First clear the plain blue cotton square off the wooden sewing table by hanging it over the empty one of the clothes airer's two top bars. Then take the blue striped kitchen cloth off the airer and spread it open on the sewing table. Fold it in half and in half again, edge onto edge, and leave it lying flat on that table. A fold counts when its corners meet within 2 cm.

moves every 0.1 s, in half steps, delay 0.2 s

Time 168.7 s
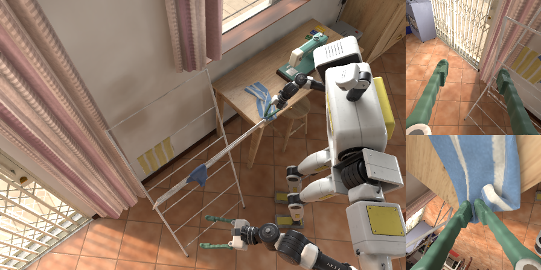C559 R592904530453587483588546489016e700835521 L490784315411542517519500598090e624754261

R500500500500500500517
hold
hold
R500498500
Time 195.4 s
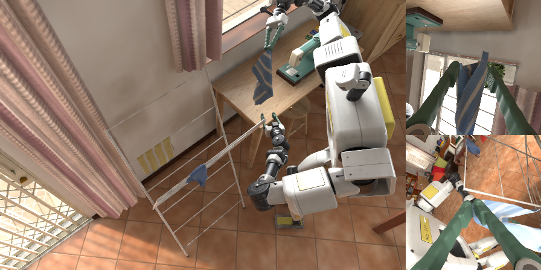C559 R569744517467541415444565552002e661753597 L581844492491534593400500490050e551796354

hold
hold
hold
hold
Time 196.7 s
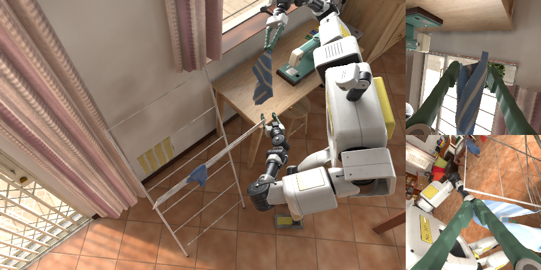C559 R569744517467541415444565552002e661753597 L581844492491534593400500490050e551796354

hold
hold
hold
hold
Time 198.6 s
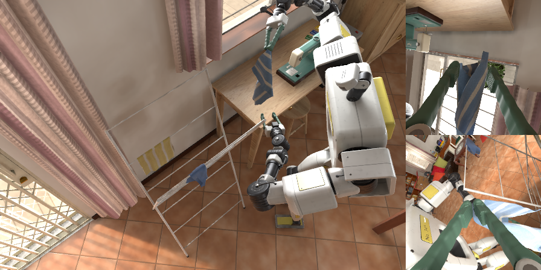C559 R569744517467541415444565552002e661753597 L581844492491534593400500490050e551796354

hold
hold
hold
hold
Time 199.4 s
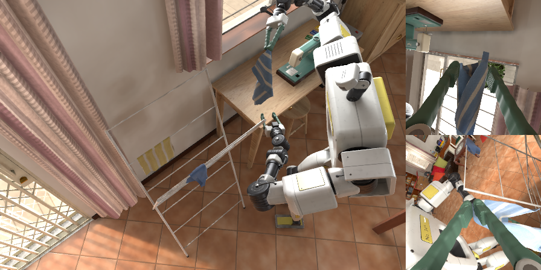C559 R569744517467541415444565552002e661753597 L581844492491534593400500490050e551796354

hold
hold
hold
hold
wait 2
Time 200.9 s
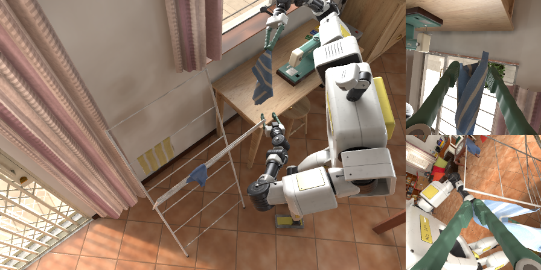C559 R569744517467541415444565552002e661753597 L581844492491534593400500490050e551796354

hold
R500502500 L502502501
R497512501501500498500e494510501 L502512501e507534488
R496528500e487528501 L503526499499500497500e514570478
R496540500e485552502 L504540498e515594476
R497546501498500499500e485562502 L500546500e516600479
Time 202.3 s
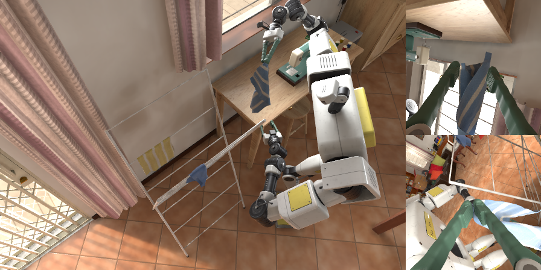C559 R569767517468541415445565552002e654782598 L582867492491535593400501490050e559840347

R500536500e491548499 L498536499e515562495
R501538498502500501500e491550499 L498538499e516562493
R501536498501500503500e490552501 L497538501e519564496
R502532501e488548500 L497532501501500503500e519562496
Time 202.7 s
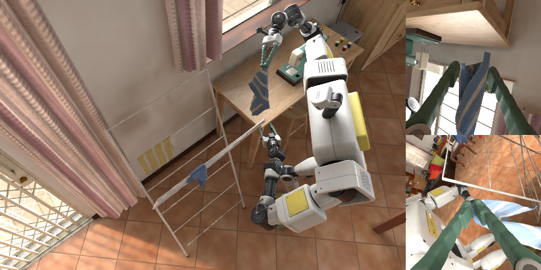C559 R569774517468541415445565552002e652790598 L582874492491535593400501490050e561850346

R502524501e487538501 L500524500e517556496
Re490522501 L500512500e518540497
R501502498
hold
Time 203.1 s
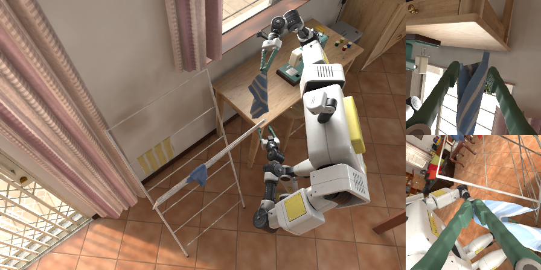C559 R569780517467541415445565552002e649802598 L581881492491535593400500490050e566865345

hold
hold
hold
hold
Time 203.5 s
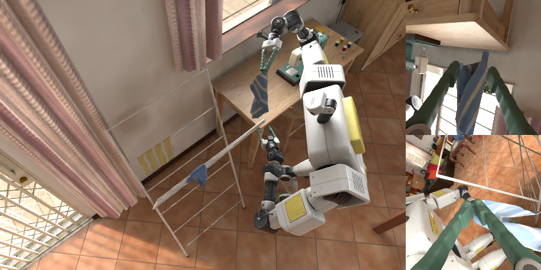C559 R569780517467541415445565552002e649801598 L581880492491534593400500490050e567865345

hold
hold
hold
hold
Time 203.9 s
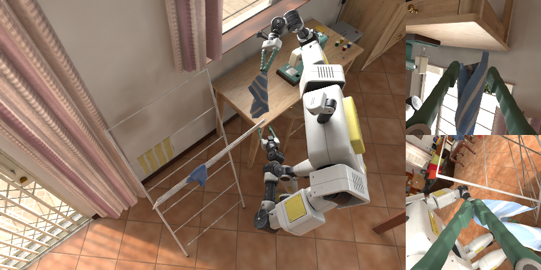C559 R569780517467541415445565552002e649801598 L581880492491534593400500490050e567866345

hold
hold
hold
hold
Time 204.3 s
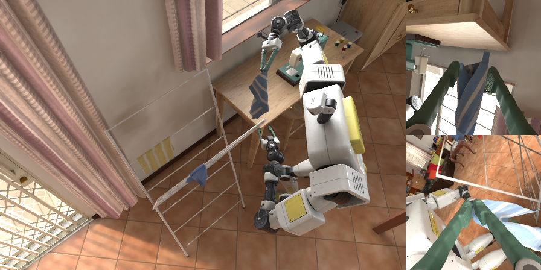C559 R569780517467541415445565552002e649801598 L581880492491534593400500490050e567866345

hold
hold
hold
hold
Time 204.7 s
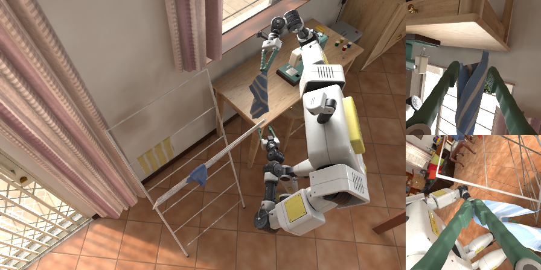C559 R569780517467541415445565552002e649801598 L581880492491534593400500490050e567866345

hold
hold
hold
hold
hold
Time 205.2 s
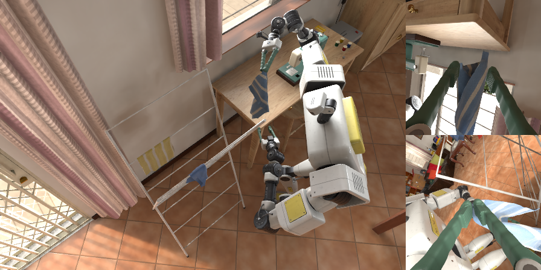C559 R569780517467541415445565552002e649801598 L581880492491534593400500490050e567866345

hold
hold
hold
hold
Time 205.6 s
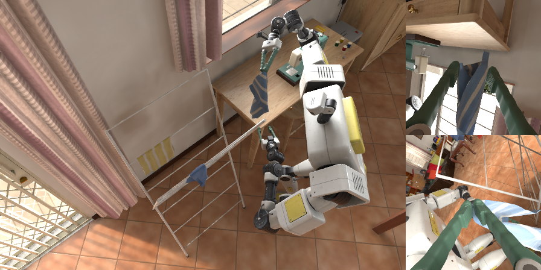C559 R569780517467541415445565552002e649801598 L581880492491534593400500490050e567866345

hold
hold
hold
hold
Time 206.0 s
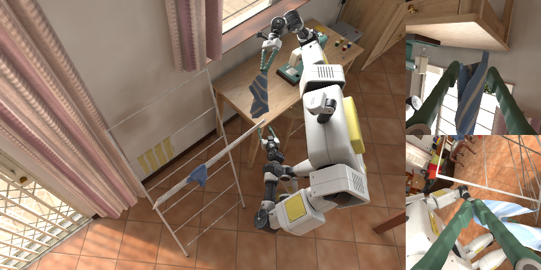C559 R569780517467541415445565552002e649801598 L581880492491534593400500490050e567866345

hold
hold
hold
hold
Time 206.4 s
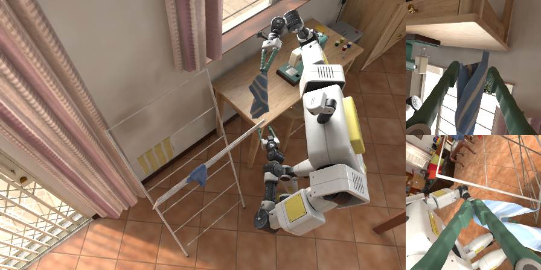C559 R569780517467541415445565552002e649801598 L581880492491534593400500490050e567866345

hold
hold
hold
hold
hold
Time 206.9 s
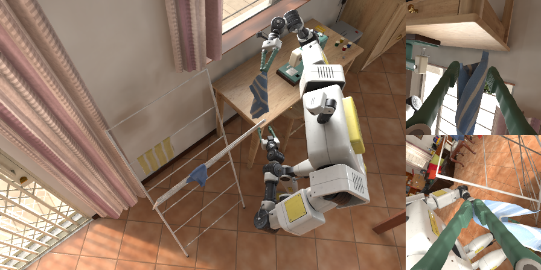C559 R569780517467541415445565552002e649801598 L581880492491534593400500490050e567866345

hold
hold
hold
hold
hold
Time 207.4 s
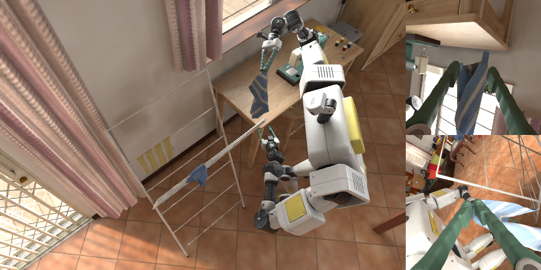C559 R569780517467541415445565552002e649801598 L581880492491534593400500490050e567866345

hold
hold
hold
hold
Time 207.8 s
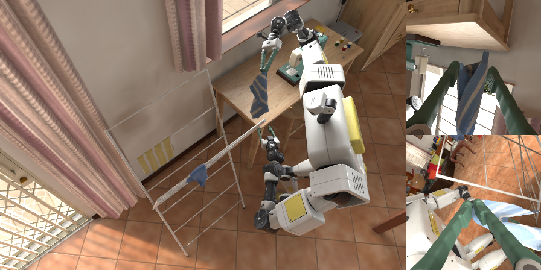C559 R569780517467541415445565552002e649801598 L581880492491534593400500490050e567866345

hold
R493494481 L501500498506498501500
R486486463 L500500496515496502500
R481482451 L499498490523492505500
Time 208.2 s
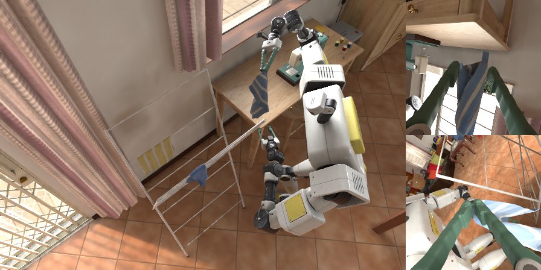C559 R569780516468541415445565552002e649800598 L581880492490533594401500490050e568866344

R479482447 L499498487531490507500
R480482445 L500498486534490510500
R481480448 L500498486534488510500
R481480448 L500498486535488508500
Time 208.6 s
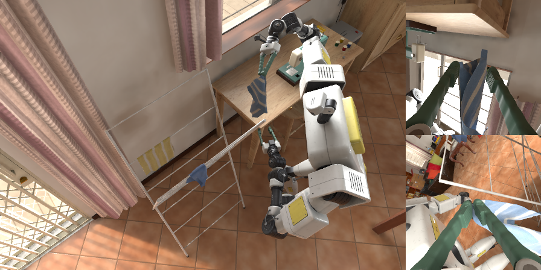C559 R564776505468542415445564553002e648789598 L581880490484513598401498484050e580874338

R479482447 L500498486535488508500
R477482446 L500498486535488508500
R479482447 L500498486535488508500
R484482454 L500498486535488508500
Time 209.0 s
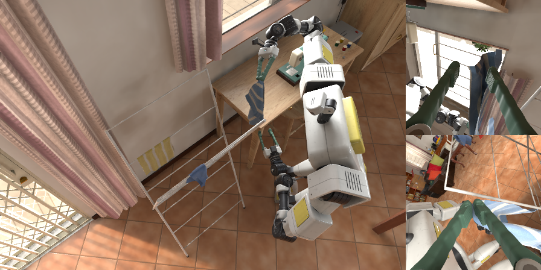C559 R560772493468542415445564553002e646775597 L581879486475486596403497475050e593879337

R486486465 L500498486535488508500
R491492480 L501498487532490509500
L501498487528490508500
L502500489523492505500
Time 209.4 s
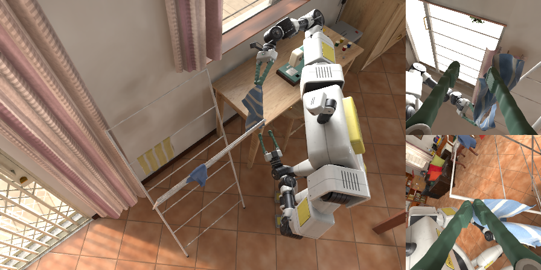C559 R557770485468542415445564553002e644766595 L581879483470464588406499467050e601883341

R502500501499500502500 L501500494515496502500
R500500500 L499500497506498501500
hold
L500500500
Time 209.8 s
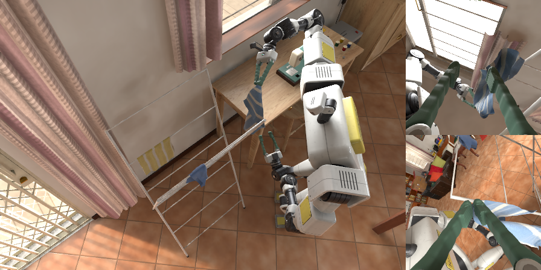C559 R557769485467541415444564552002e643766595 L582879482468450581407500463050e609886348

hold
hold
hold
hold
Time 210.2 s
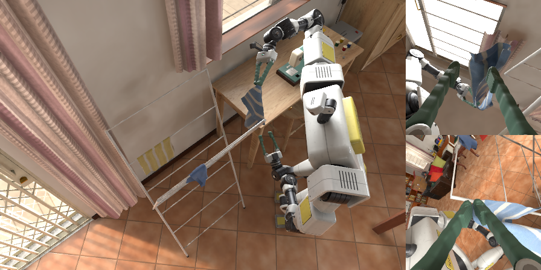C559 R557769485467541415444564552002e643766595 L581879482468450580407500463050e609886348

hold
hold
hold
hold
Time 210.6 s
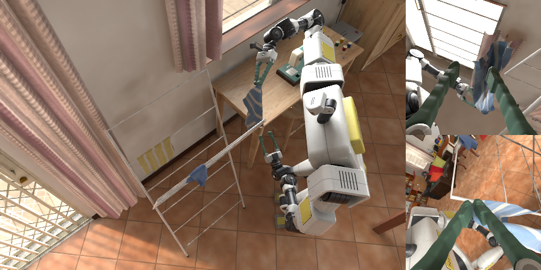C559 R557769485467541415444564552002e643766595 L582879482468450581407500463050e609886348

hold
hold
hold
hold
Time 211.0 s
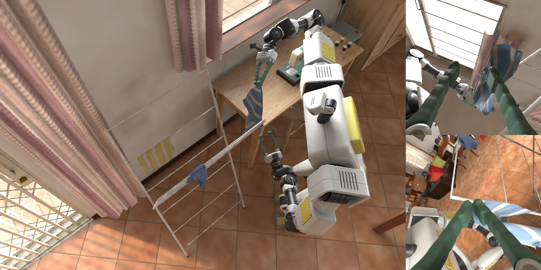C559 R557769485467541415444564552002e643766595 L582879482468450581407500463050e609886348

hold
hold
hold
hold
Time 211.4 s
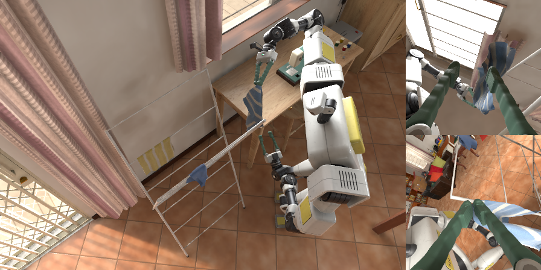C559 R557769485467541415444564552002e643766595 L581879482468450581407500463050e609886348

hold
hold
hold
hold
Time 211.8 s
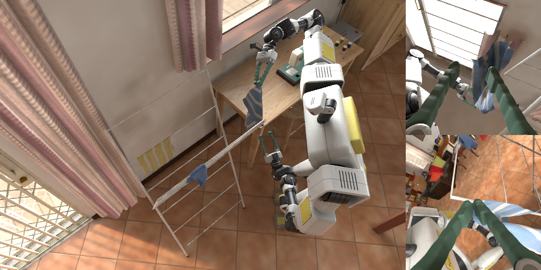C559 R557769485467541415444564552002e643766595 L582879482468450581407500463050e609886348

hold
hold
hold
hold
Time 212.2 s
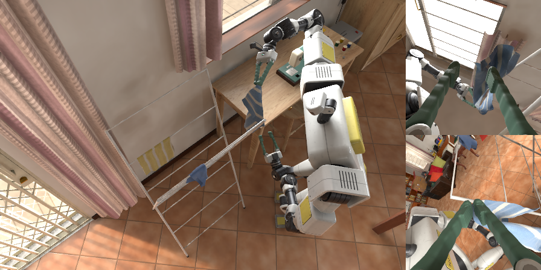C559 R557769485467541415444564552002e643766595 L582879482468450581407500463050e609886348

hold
hold
hold
hold
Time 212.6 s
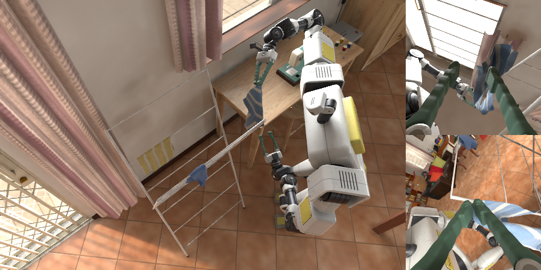C559 R557769485467541415444564552002e643766595 L582879482468450581407500463050e609886348

hold
hold
hold
hold
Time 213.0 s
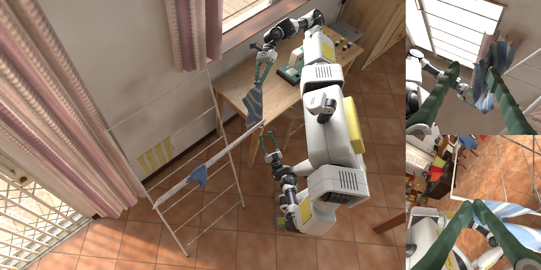C559 R557769485467541415444564552002e643766595 L582879482468450581407500463050e609886348

hold
hold
hold
hold
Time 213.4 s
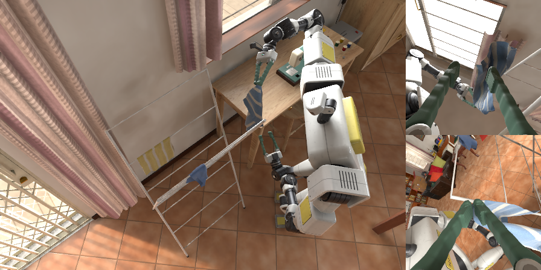C559 R557769485467541415444564552002e643766595 L582879482468450581407500463050e609886348

hold
hold
hold
hold
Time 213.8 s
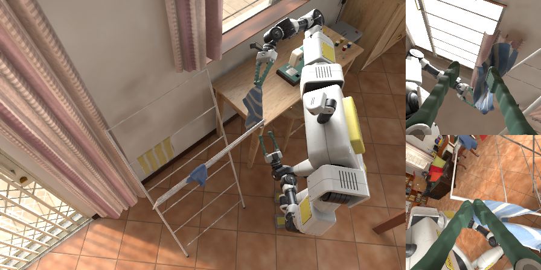C559 R557769485467541415444564552002e643766595 L582879482468450581407500463050e609886348

hold
hold
hold
hold
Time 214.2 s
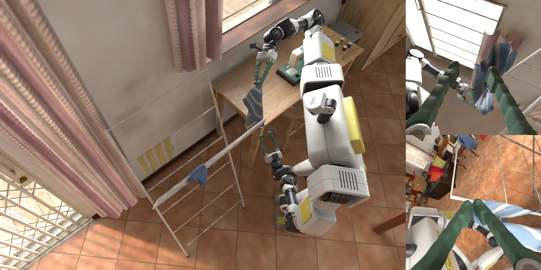C559 R557769485467541415444564552002e643766595 L582879482468450581407500463050e609886348

hold
hold
hold
hold
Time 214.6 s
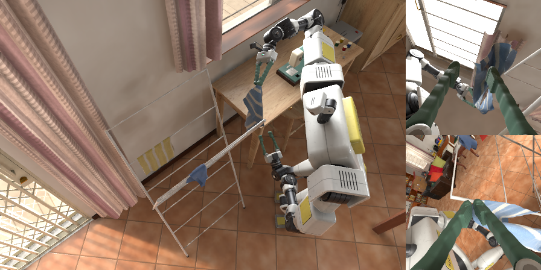C559 R557769485467541415444564552002e643766595 L582879482468450581407500463050e609886348

hold
hold
hold
hold
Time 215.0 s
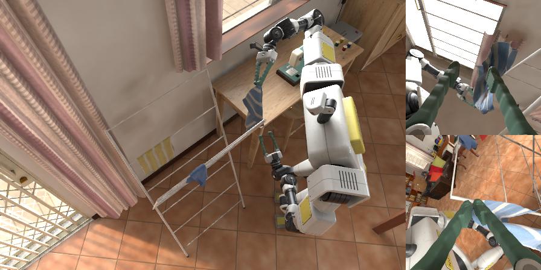C559 R557769485467541415444564552002e643766595 L582879482468450581407500463050e609886348

hold
hold
hold
hold
hold
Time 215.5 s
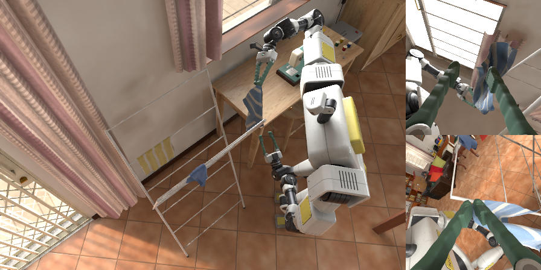C559 R557769485467541415444564552002e643766595 L582879482468450581407500463050e609886348

hold
hold
hold
hold
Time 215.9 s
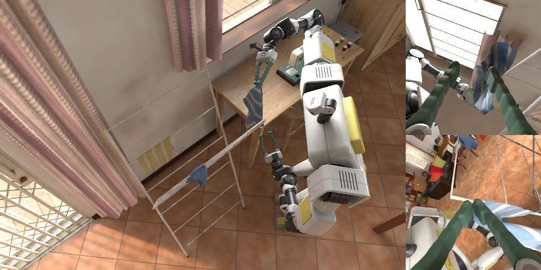C559 R557769485467541415444564552002e643766595 L582879482468450581407500463050e609886348

hold
hold
hold
hold
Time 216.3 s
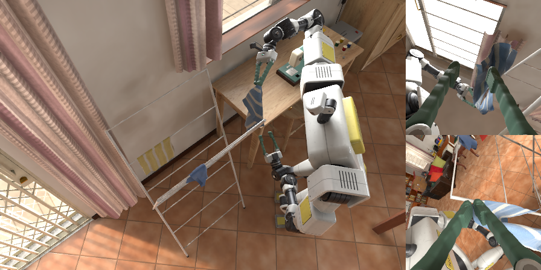C559 R557769485467541415444564552002e643766595 L582879482468450581407500463050e609886348

hold
hold
hold
hold
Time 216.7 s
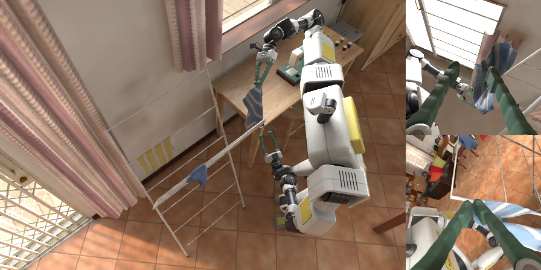C559 R557769485467541415444564552002e643766595 L582879482468450581407500463050e609886348

hold
hold
hold
hold
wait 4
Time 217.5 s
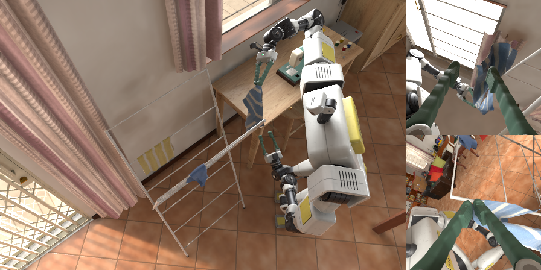C559 R557769485467541415444564552002e643766595 L582879482468450581407500463050e609886348

hold
hold
hold
hold
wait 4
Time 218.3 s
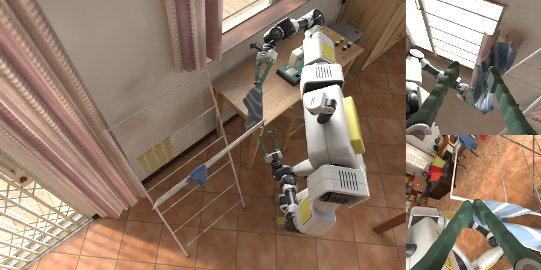C559 R557769485467541415444564552002e643766595 L582879482468450581407500463050e609886348

hold
hold
hold
hold
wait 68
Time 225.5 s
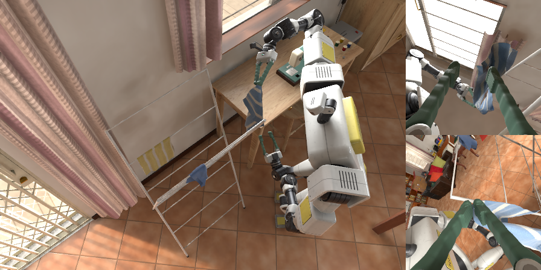C559 R557769485467541415444564552002e643766595 L582879482468450581407500463050e609886348

hold
hold
hold
hold
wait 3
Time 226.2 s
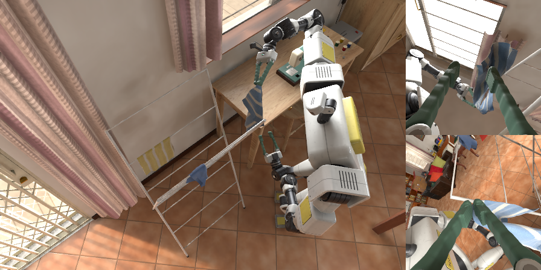C559 R557769485467541415444564552002e643766595 L582879482468450581407500463050e609886348

hold
hold
hold
hold
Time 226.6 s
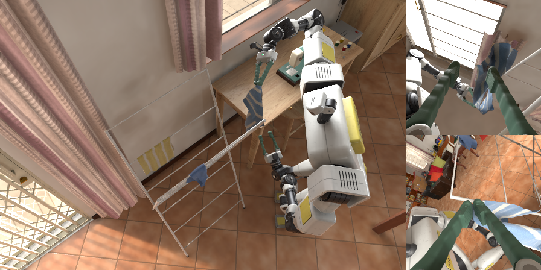C559 R557769485467541415444564552002e643766595 L582879482468450581407500463050e609886348

hold
hold
hold
hold
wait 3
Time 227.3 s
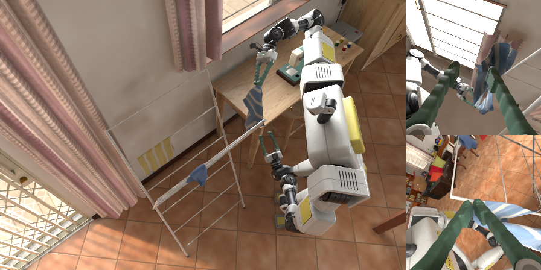C559 R557769485467541415444564552002e643766595 L582879482468450581407500463050e609886348

hold
hold
hold
hold
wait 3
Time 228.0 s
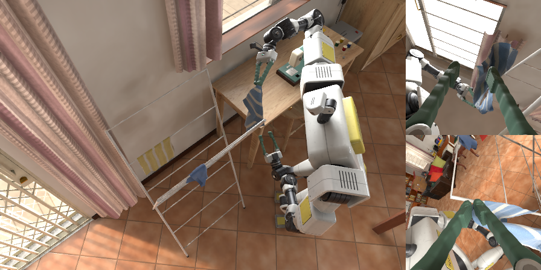C559 R557769485467541415444564552002e643766595 L582879482468450581407500463050e609886348

hold
L500500500505504496500
L497498501508508491500
L496498502509514486500
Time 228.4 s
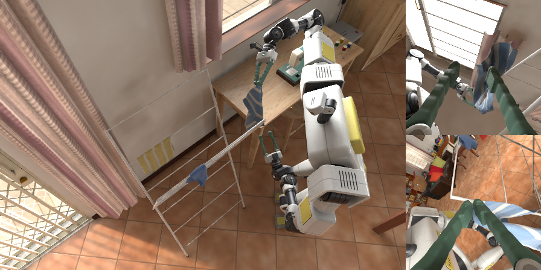C559 R557769485467541415444564552002e643766595 L582879482468450580407501463050e609886348

L495498504512518481500
L497498505514520478500
L497496505515522476500
L495496504516524475500
